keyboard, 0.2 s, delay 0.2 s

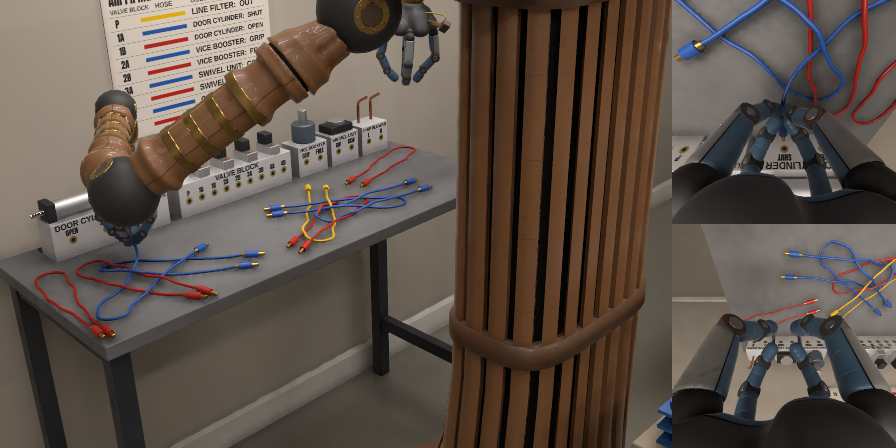R 150 492 2032, -8 99 8, -100 -8 4, 33, tips 0 -26 178, 26 0 179, 0 26 179, -26 0 179. L -470 713 1624, -7 99 8, -7 8 -99, 0, tips 0 8 180, 13 -3 180, 3 -11 174, -10 1 174. Base. Camera 766, -2 40 92, 100 4 0

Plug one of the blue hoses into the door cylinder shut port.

L> a3 f1 w4 k1 thumb 0 1 1 index 2 0 2 middle 0 -3 2 ring -3 1 2
